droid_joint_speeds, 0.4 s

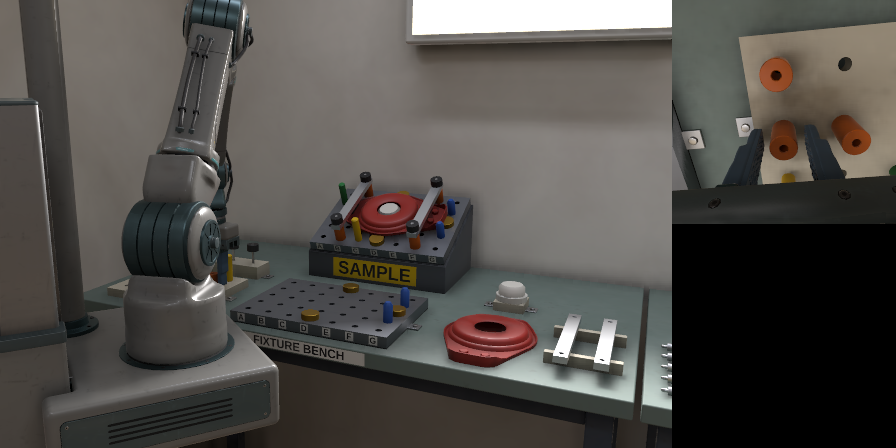R joints -51 31 20 119 -18 33 46, 228 400 41, 0 0 -100, -61 79 0, 38. Torso joints 500. Base. Camera -140 -925 455, 44 87 -22, 90 -45 0

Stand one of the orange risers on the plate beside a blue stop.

[0.00, 0.01, 0.00, -0.01, 0.00, 0.00, 0.00, 1.00, 0.000, 0.000, 0.000, 0.000]
